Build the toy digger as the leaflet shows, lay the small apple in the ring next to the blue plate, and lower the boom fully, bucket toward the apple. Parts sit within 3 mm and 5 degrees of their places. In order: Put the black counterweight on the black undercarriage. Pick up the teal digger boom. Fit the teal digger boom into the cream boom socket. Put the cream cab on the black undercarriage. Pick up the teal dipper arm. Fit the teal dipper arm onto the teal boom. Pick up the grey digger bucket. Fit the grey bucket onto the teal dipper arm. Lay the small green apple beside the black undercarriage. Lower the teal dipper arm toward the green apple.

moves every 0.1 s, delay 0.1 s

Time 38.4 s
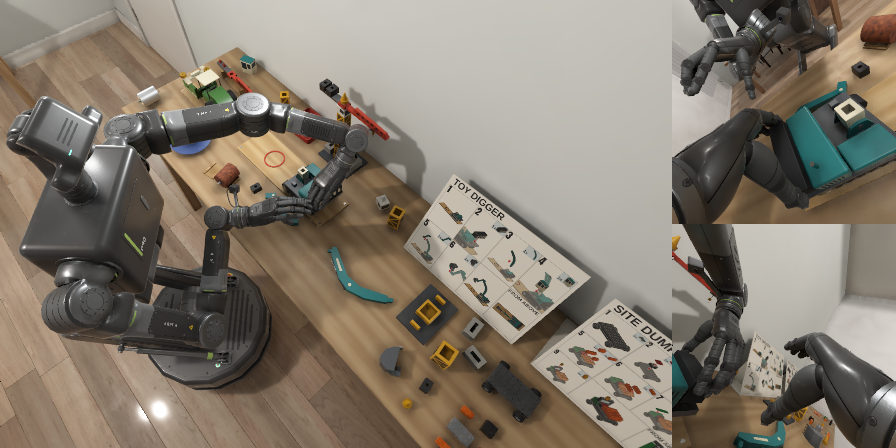C561 R473738394587550503550413502096t515488623i521606624m504606625r487607622l472604602e411761317 L492759426495600499575505566096t515519620i522390622m504392625r487397622l472400605e442701453

L499498499
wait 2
L499501499
L499505499t499481504i498525506
L499508499
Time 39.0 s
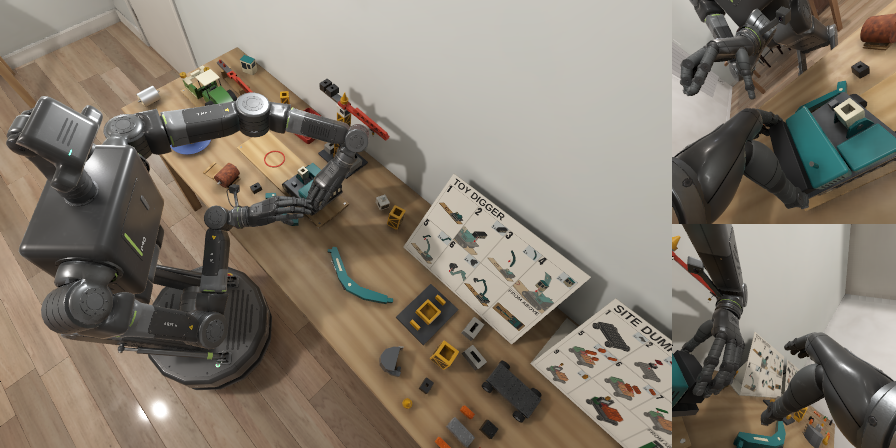C561 R473738394587550503550413502096t515488623i521606624m504606625r487607622l472604602e411761317 L492759426495600499575505566096t515519620i522390622m504392625r487397622l472400605e442701453

L499507499
L498508499e501501498
L498509499
hold
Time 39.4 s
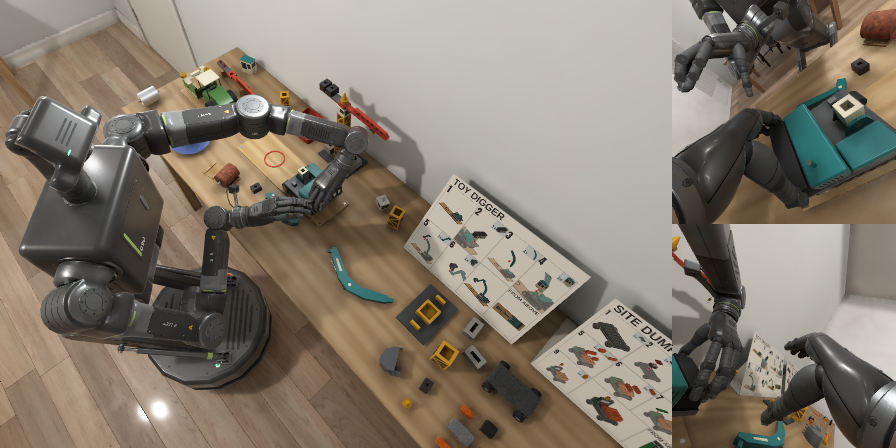C561 R473738394587550503550413502096t515488623i521606624m504606625r487607622l472604602e411761317 L492761426496600499575504566096t515518620i521389622m504392625r487397622l472400605e442701452

Lt500475505i499520506m500508501
L498503499
L498498499
L498495499
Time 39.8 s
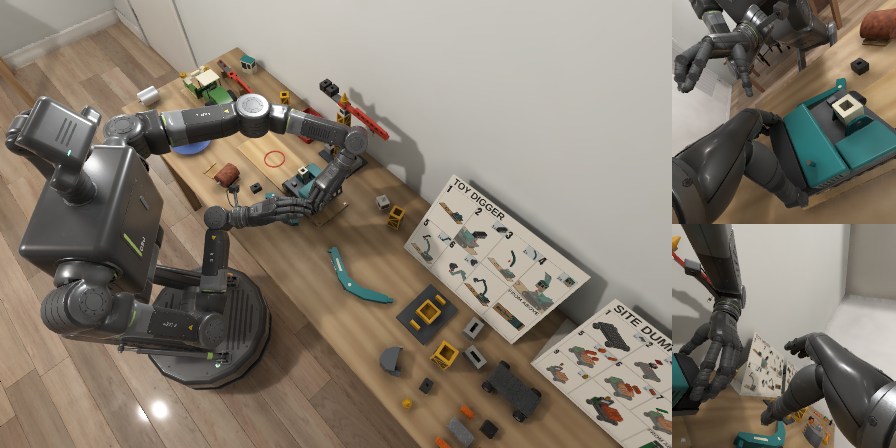C561 R474738394587550503550413502096t515488623i521606624m504606625r487607622l472604602e411761317 L492761426495600499575504566096t515517620i521388621m504391624r487397622l472400605e442701453

L498493498
L498493498
hold
hold
L498496498
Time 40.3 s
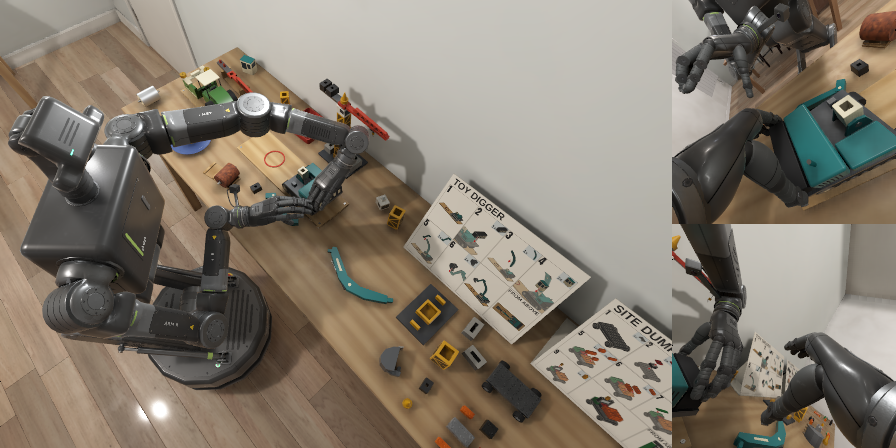C561 R474738394587550503550413502096t515488623i521606624m504606625r487607622l472604602e411761317 L492760426495600499575505566096t515517620i521388622m504391625r487397622l472400605e442701453

L498498498t499482504i499516505m500507501
Lt500494502i500505502m500502500l500499500
L498498498t500501500i500499500m500499500r500499500
Lt500501499i500499499m500499499r500498500
Lt500501499i500499499m500498499r500497500l500498499
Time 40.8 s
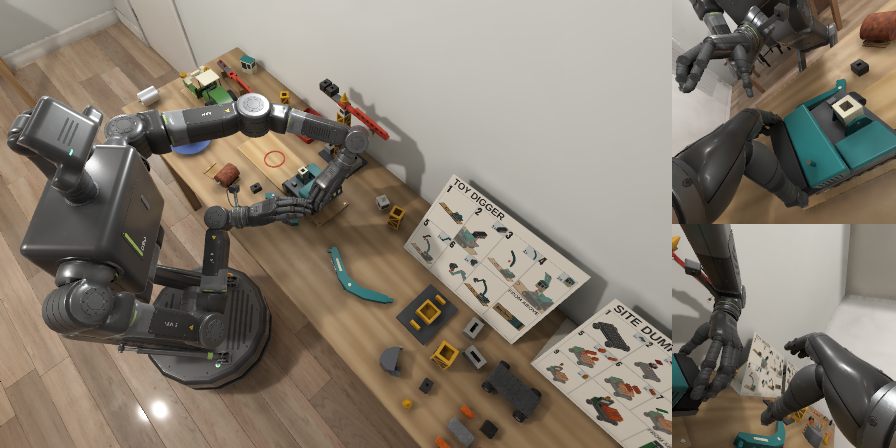C561 R473738394587550503550413502096t515488623i521606624m504606625r487607622l472604602e411761317 L492760426495600499575505566096t515519620i521386621m504390624r487397622l472399604e442701453

Lt500501498i500495497m500497498r500497500l500498499
Lt500503498i500492495m500493496r500493497l500494497
Lt500510493i500487490m500490492r500484490l501489492
Lt498511492i500494494m500491493l500486489
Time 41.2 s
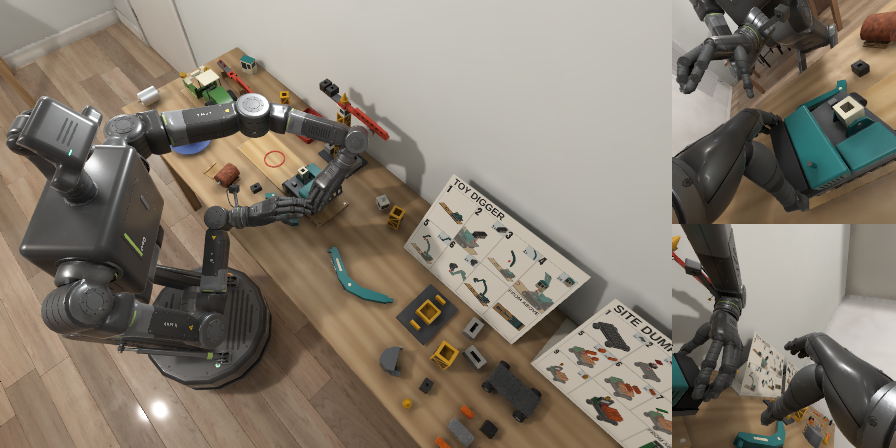C561 R473738394587550503550413502096t515488623i521606624m504606625r487607622l472604602e411761317 L492760426495600498575505566096t516522617i521384620m504385621r487391620l472396602e442701453

Lt499506495i500495495
Lt500499500i500499498r500496497
Li500499499
Li500501500l499496496
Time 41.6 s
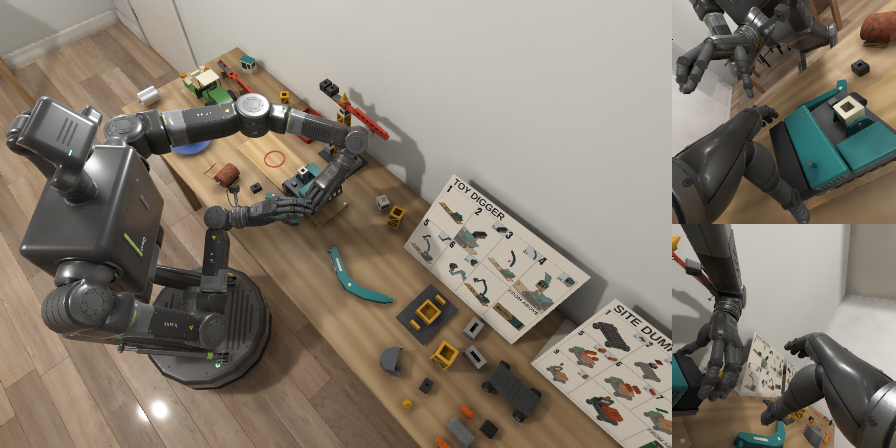C561 R473738394587550503550413502096t515488623i521606624m504606625r487607622l472604602e411761317 L492760426495600498575505566096t515529613i521378613m504378615r487377611l472384594e442701453

Lt500499501
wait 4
Rr500499500
Ri501500500m501500500r500480501l501492504
Ri502500500m502500500r501448487l503463506
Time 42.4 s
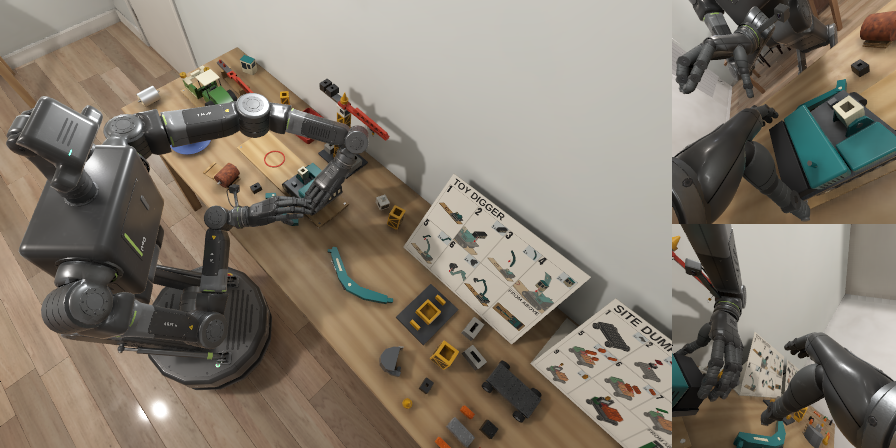C561 R473738394587550503550413502096t515488623i521606624m504606625r487606622l472604602e411761317 L492760426495600498575505566096t515528614i521378614m504378615r487377611l472383593e442701453

Rr502437457l507439486
Ri502500500r502456447l507445457
Rr502484459l505472452
Rr501498486l501496471
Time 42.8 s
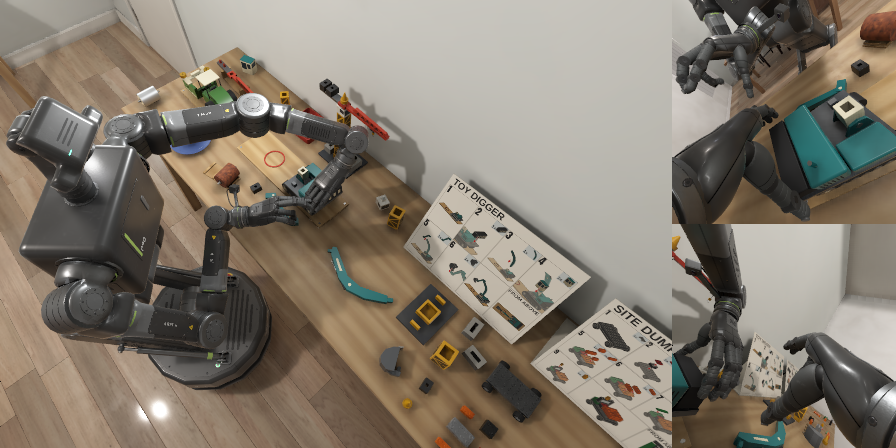C561 R473738394587550503550413502096t515488623i523605624m506606625r489540576l480539578e411761317 L492760426495600498575505566096t515528614i521378614m504378615r487377611l472383593e442701453

Rr500500498l500501493
R499499499499500501500t500502501i500494501m500497500r500501497l500500497 L499497499
R501499497496497505500t500508501i500489501m500492500l500500498 L499485499
R504500495492493510500t500511501i500486501m500488500 L498470498499499500500
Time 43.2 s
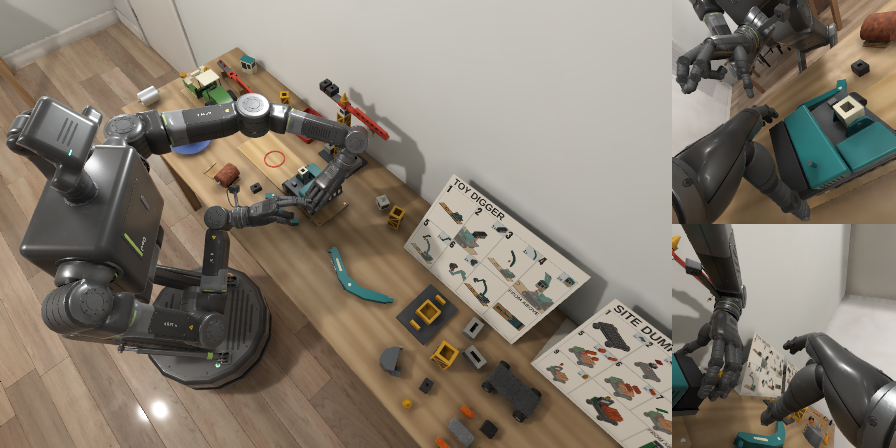C561 R473738394586551502551414503096t515489623i524602625m506605625r490540568l479539561e411761317 L492760426495600499575505566096t515528614i521378614m504378615r487377611l472383593e442700453

R508502491490491513500t500512501i500488500m500488500r500500499e512493485 L497456496496496502500
R510504488489490514500t500512500i500489500m500488500e514491482 L495449494493493504500
R515507484490491514500t500512500i500490500m500488500e515490478 L492446491490491506500
R519511480490491514500t500511500i500496500m500490500 L489446488488489507500
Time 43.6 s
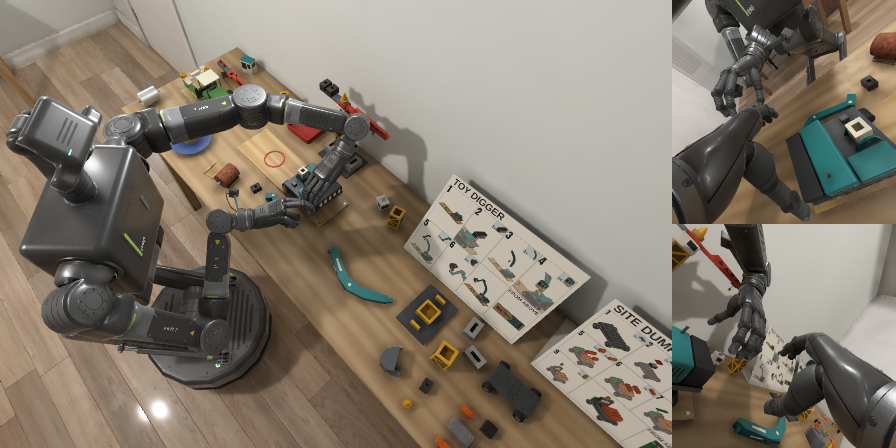C561 R477740391575566504564426522069t515504625i524586626m506590625r490540566l479539560e416758309 L490742424492599491570512571096t515528614i521378614m504378615r487377611l472383593e440693458

R523514476489491514500t500505500i500497500m500495500 L485453484486488507500e487492523
R526516472489490514500t500501500m501500500 L482462480486487508500
R530519468490490514500t500505500i500495500m500498500r500500499l500500499 L480474477485487508500
R533521465490491514500t500501500i500499500m500499500r500499500l501500500 L479485475485487508500
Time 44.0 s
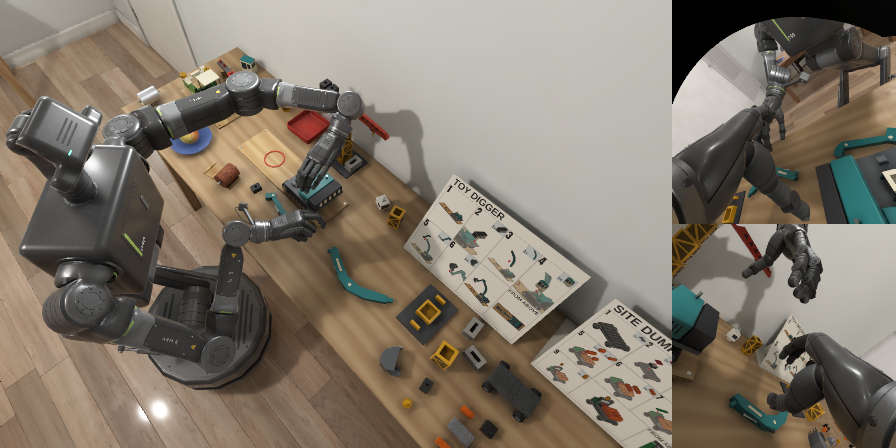C561 R486747381560580502573445540057t515511624i524582626m506583625r490540566l479539560e422752297 L484724417485595471555532577096t515528614i521378614m504378615r487377611l472383593e434692468

R535523464490491514500t500504500i500498500m500497500r500500499l501500500 L480502477485487508500
R534522466490491514500t500499500i500502500m500499500r500500501l500500501 L482516480485487508500e480534520
R532521468490491514500 L486530485485487508500e479544515
R527517472490491514500 L489537489486488508500e478548510
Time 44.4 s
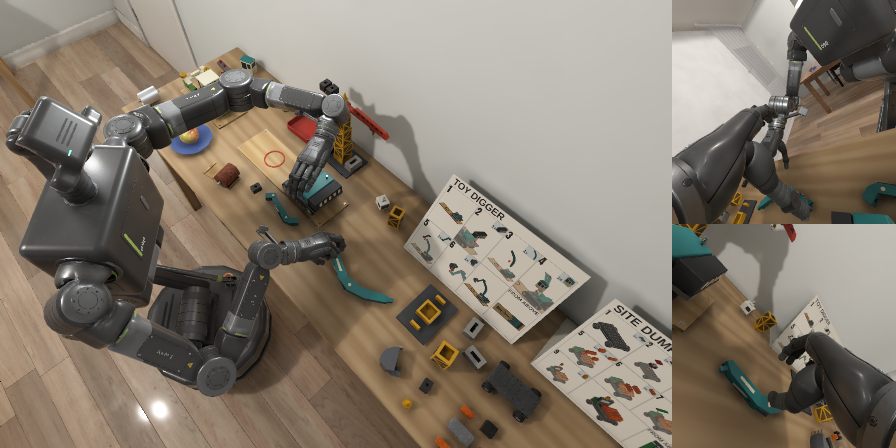C561 R500757366543590496575467557052t515514625i524580626m506581625r490540566l479539560e428742285 L477726407482585450536553577096t515528614i521378614m504378615r487377611l472383593e426704477

R523515476490491514500 L492533493486488508500e478546506
R520513480490491514500 L494524496487488507500e478540503
R517514484491491512500 L497512498491492504500e485525501
R513516487493493510500
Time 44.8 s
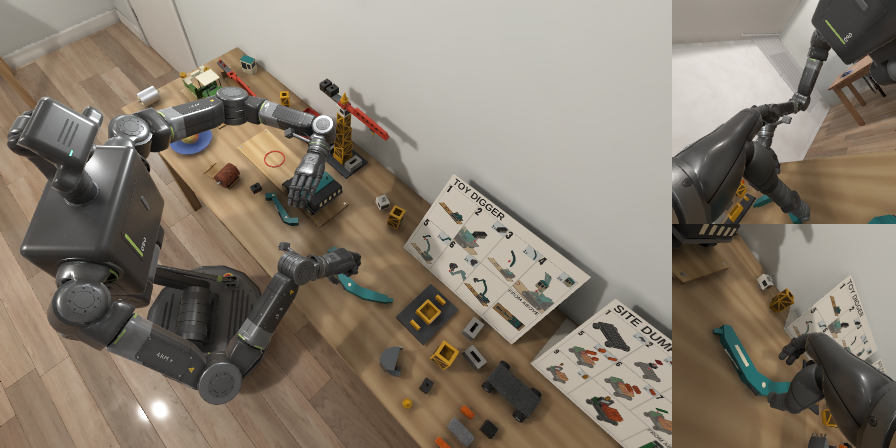C561 R509764357525596486572491569053t515513624i524581626m506581625r490540567l479539560e435732284 L474737405483572432517570570096t515528614i521378614m504378615r487377611l472383593e418720479

R508519491496496507500 L499499499
R504516494498498503500
R500510497
hold
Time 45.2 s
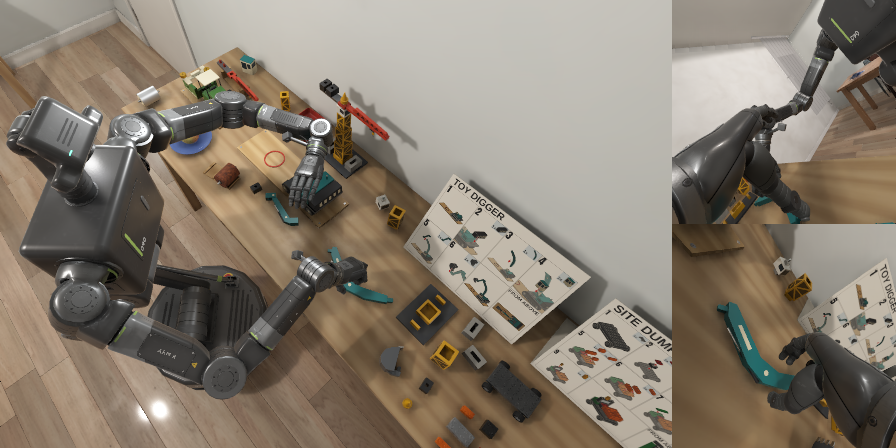C561 R512771353518597482568501573053t515513624i524581626m506581625r490540567l479539560e436732285 L474738404484571431516571569096t515528614i521378614m504378615r487377611l472383593e417720479

R499499499
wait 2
Li500501501
Lt500497503i501504504m501502502r500509503l499499499
L499499499t500491506i502510508m501507505r500541505l501520511
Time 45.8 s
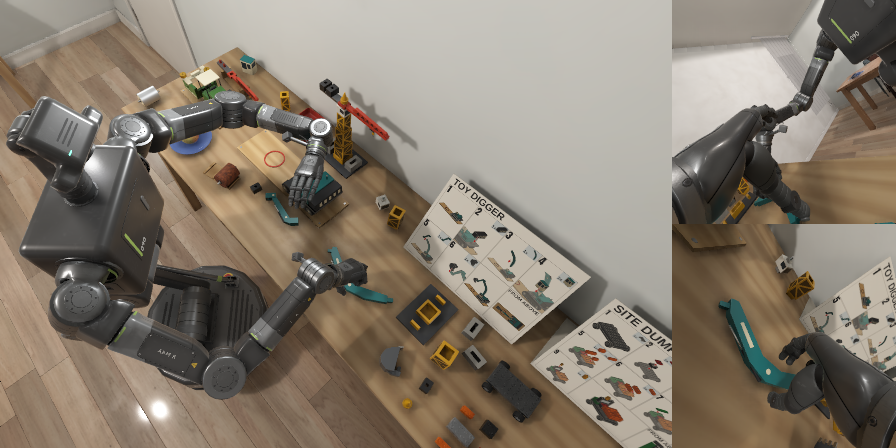C561 R512772353519597482568500573053t515513624i524581626m506581625r490540567l479539560e436732285 L474738405484571431516571569096t515528614i521379614m504378615r487377611l472383593e418720479

Lt499486508i502514509m502513508r501575481l504557509
Lt503487507i502513507m502514508r502570457l507575482
Lr501540452l505555458
Lt500496502r501511474l503523462
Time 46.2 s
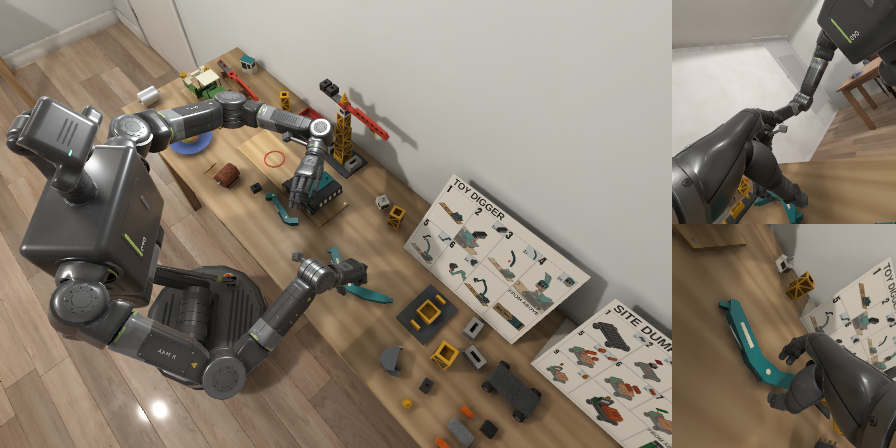C561 R512772353519597482568500573053t515513624i524581626m506581625r490540567l479539560e436732285 L474738405484571431516571569096t516515622i524393624m506391624r488456585l477452592e418720479

Lr501501493l500503480
Lr500500498l500500493
R500503499 Lr500499497l500500496
R501511500
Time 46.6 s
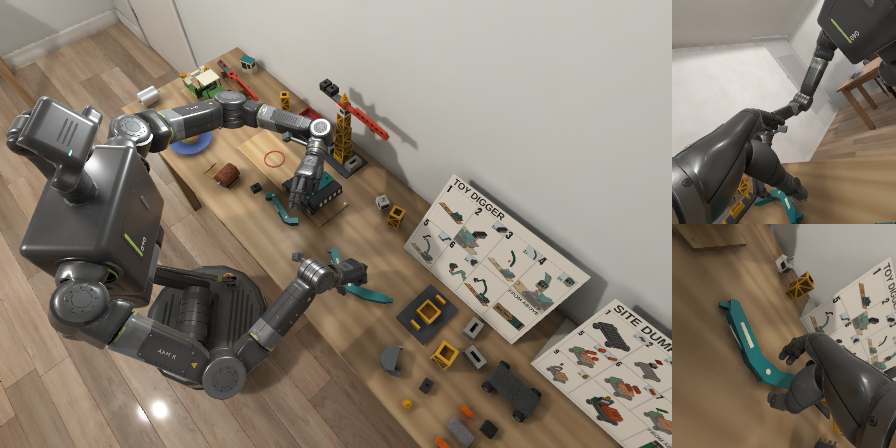C561 R512772353519597482568500573053t515513624i524581626m506581625r490540567l479539560e436732285 L474738405484571431516571569096t515512623i524395624m506394625r490460569l478461561e417720479

R502517500 Lr500500498
R502519500500501499500
R501513499
R500507499
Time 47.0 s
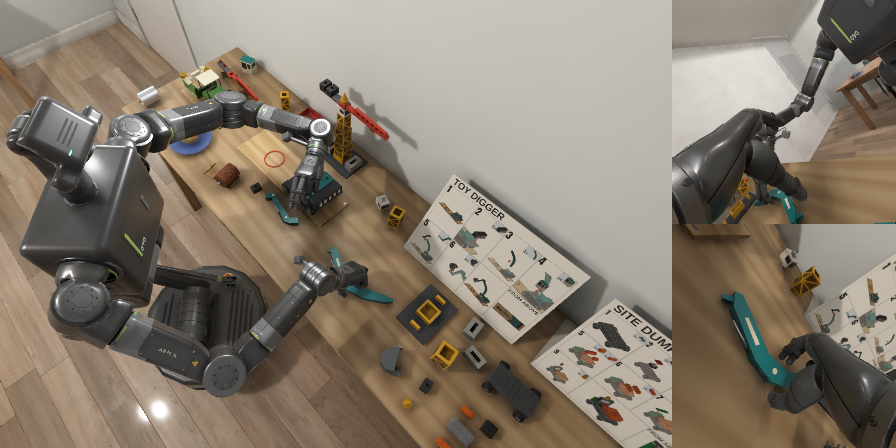C561 R513779353519597482568500573053t515513624i524581626m506581625r490540567l479539560e435735287 L474738405484571431516571569096t515512623i524395624m506394625r490460567l478461560e418720479

hold
hold
Rt500506500i500494500m500494500
Rt500511500i500489500m500489500
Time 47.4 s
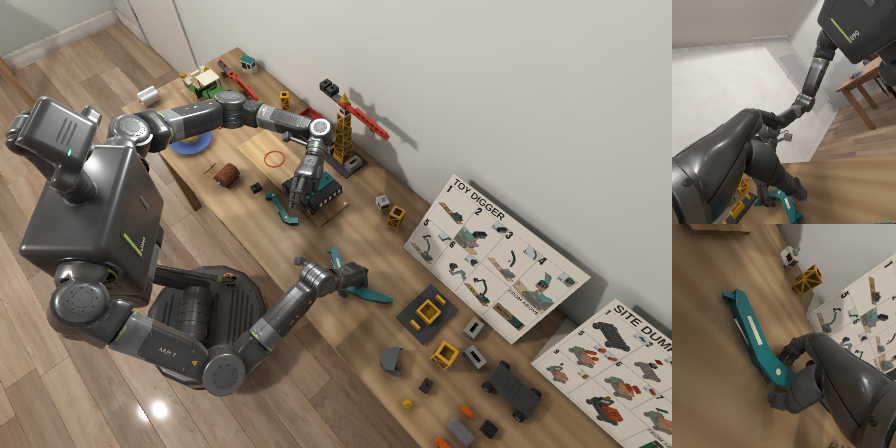C561 R513779354520596483568499573052t515513625i524580625m506580625r490540567l479539560e435735287 L474738405484571431516571569096t515512623i524395624m506394625r490460567l478461560e418720479

Rt500512500i500488500m500488500
Rt500511500i500487500m500488500
Rt500510500i500487500m500489500
Rt500502499i500498499m500498499r500500499
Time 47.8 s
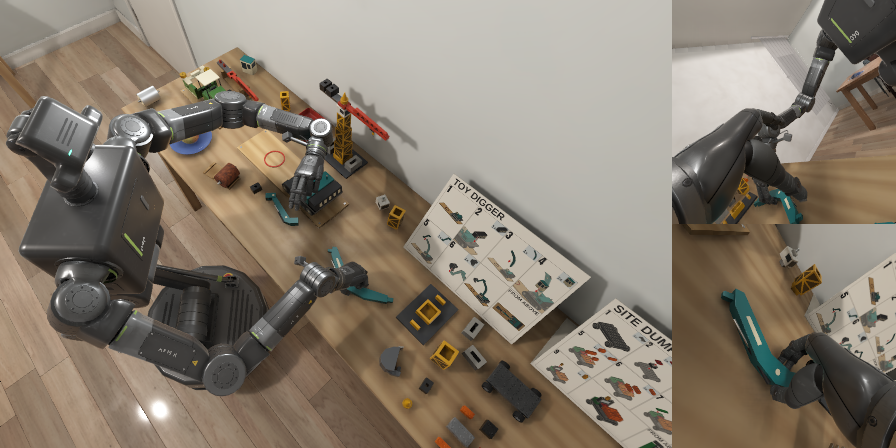C561 R514779354520596483568499573029t515524625i524569626m506568626r490540567l479539560e435735287 L474738405484571431516571569096t515512623i524395624m506394625r490460567l478461560e418720479

Rt501510497i499497498m500496497r500500498l500500498
Rt501519494i499494497m500493495r500500497l501500497
Rt501521494i499492498m500490496r500500497
Rt501520494i499490498m500488496r500500497l501501497
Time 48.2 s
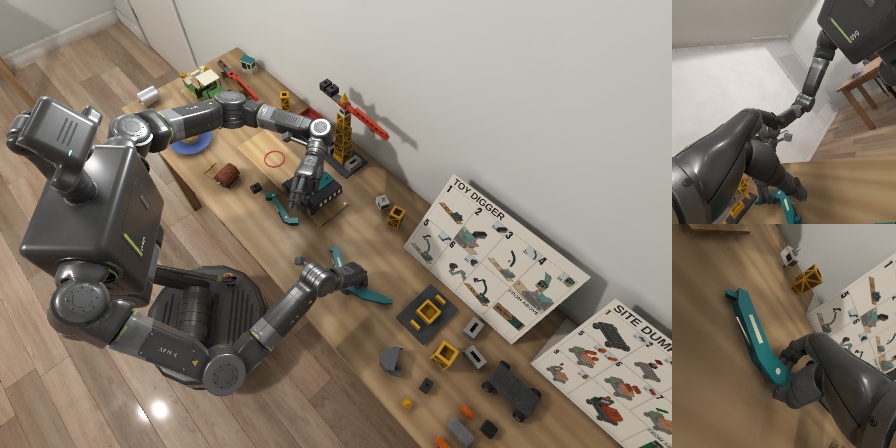C561 R514779354520596483568499573028t516526624i523569625m506568625r490540564l479539557e435735287 L474738405484571431516571569096t515512623i524395624m506394625r490460567l478461560e418720479

R499497498r500500497
R498490498m499488496r500500497l501500498
R499479500501501502500r500500497l500500498e506489498
R498469503503503504500t500513497i500494499m499492498l500500498
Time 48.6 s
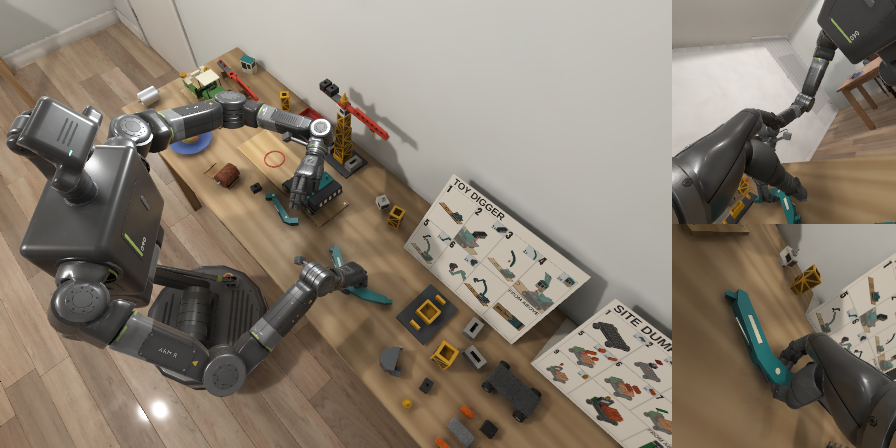C561 R513776354518597482569500572027t516526624i523568625m506568625r490540560l479540555e435733287 L474738404484571431516571569096t515512623i524395624m506394625r490460567l478461560e418720479

R498467507504506507500r500501497l500500498
R498472509506510511500l500501498
R498477510508512513500 L498499499502497498500t500493501i500509501m500506500l501500500
R498480511508513514500m500492497r499501498 L497497498505492493500t500487501i500515501m500512500e486503510
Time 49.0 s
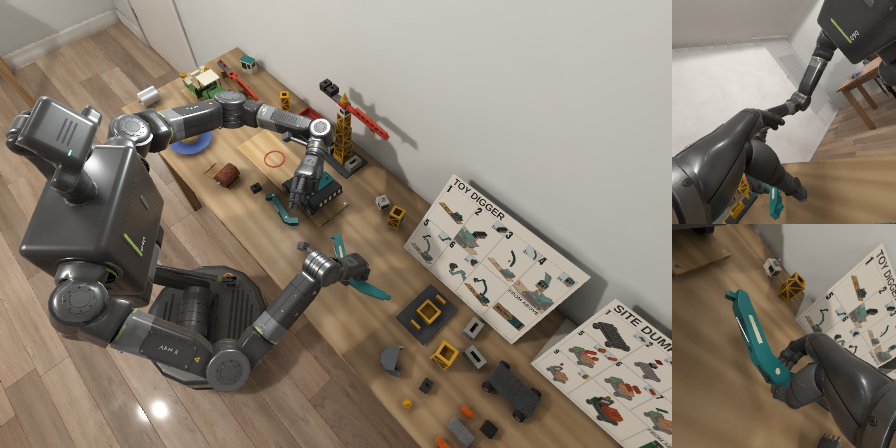C561 R512765357503599489577504564028t516526624i524569625m506568626r490541558l479541552e439728290 L474738404485571432516570570096t515511623i524397625m506395625r490460567l478461560e417720479

R497479513508512514500 L496495497508488489500t500485501i500514500m500512500
R496477514508512514500l500501499 L496493496509487487500i500512500m500512500
R495475516508513514500 L496492495509487487500i500512500m500512500
R495473517508513513500r500502499 L497490494509488488500i500513500m500512500
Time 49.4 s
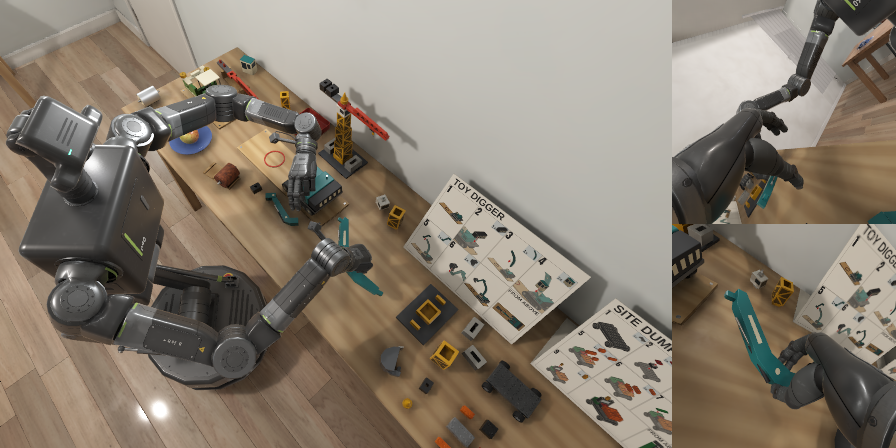C561 R510756364483598502585514550028t516525624i524568625m506568625r490541556l478542551e443724297 L474736404509580440514558580067t515495627i524415625m506411625r490460567l479461560e409718486

R494471520508512513500 L497489492509487488500t500500498i500511500m500512500
R494468521509512514500 L497487491509487488500t500494499i500505500m500511500
R493466523508512514500 L496486490509487488500t500488500i500503500m500505500
R493465524508512514500 L496485490509487488500t500488500m500504500
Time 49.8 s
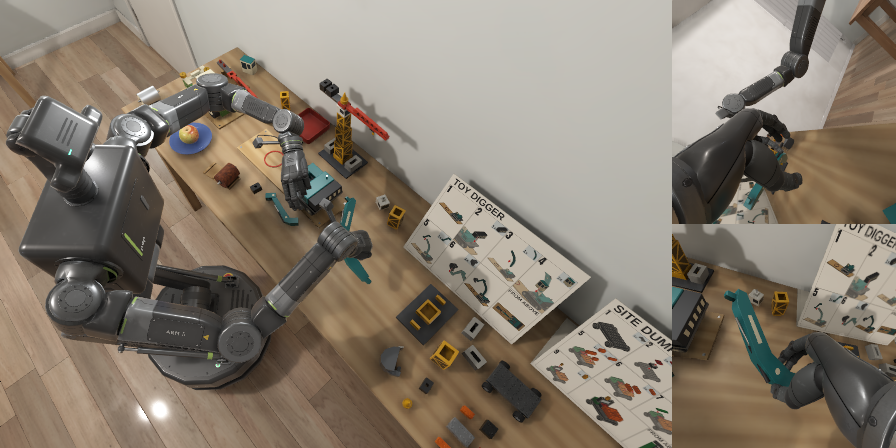C561 R508744373466592518589526537028t516525624i524568625m506568625r490543556l478542551e447718305 L474732401532583455507546589051t515490624i524425625m506424625r490460567l479461560e403712492

R492464525508512514500 L496482488509487487500t500498500i500502500
R492466523508513513500 L497481487509488488500t500494499i499505499m500506499r500500498l500499498
R492468521508513513500 L497481487509488488500t500497500i499500500m500501500r500500499l500499500
R493471520509512514500 L497481487509487488500t500493500i500502500m500502500l500500499
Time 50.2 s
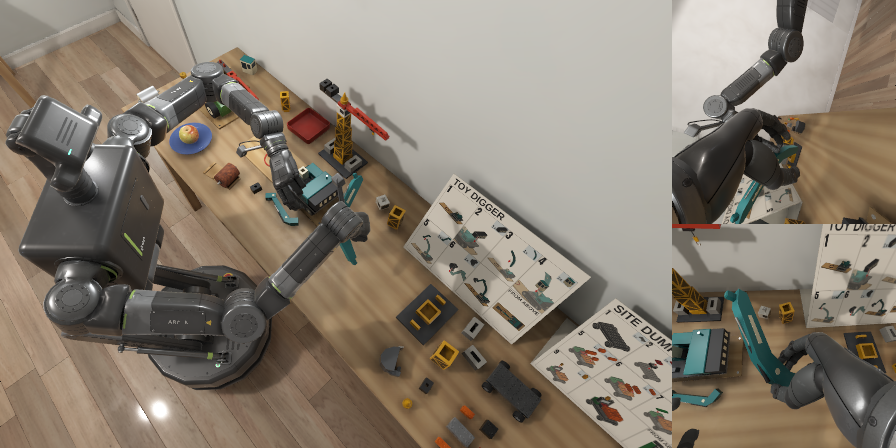C561 R504730384454581535588540525028t516525624i524568625m506568625r490543556l478542551e449712314 L474725397553580473498533594039t515483624i523428625m506428625r490460565l479461559e403704494

R494474518509512514500e503486513 L497483487509487487500t501488499i500504500m500504499r500500498l500500498
R494476516508512513500e503486506 L498485488509487487500t500499500i501498500m500498500r500500501l500500501
R494479513508513514500e503488503 L499486489509487487500r500500501
R495481511508513514500e501492502 L499488490509487488500m500496501l501500502
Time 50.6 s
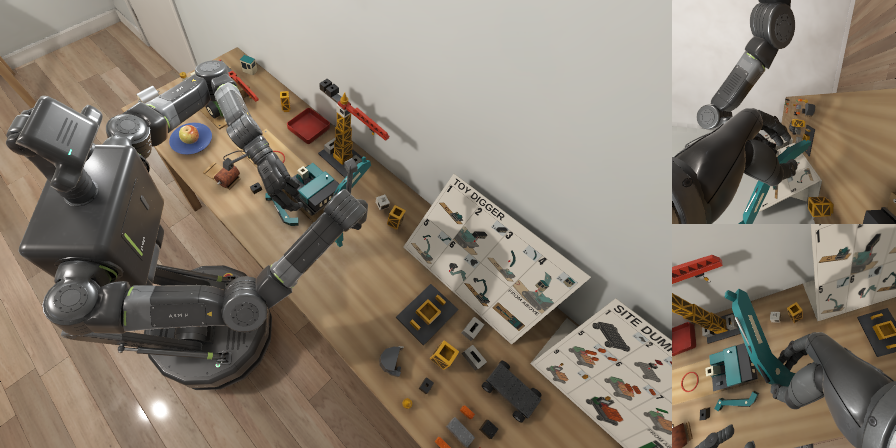C561 R502720392447566553582554516028t516525624i524568625m506568625r490543556l478542551e450706317 L474719393570572493485523596036t515478624i524427625m506427625r490460566l478461559e409704490

R496484510508512514500e500494500 L500491492509487488500
R496486509509512513500e501498498 L503495494509487488500
R496489506509512514500 L509500496508489490500t500501500
R496492504508512514500 L515507499505494494500
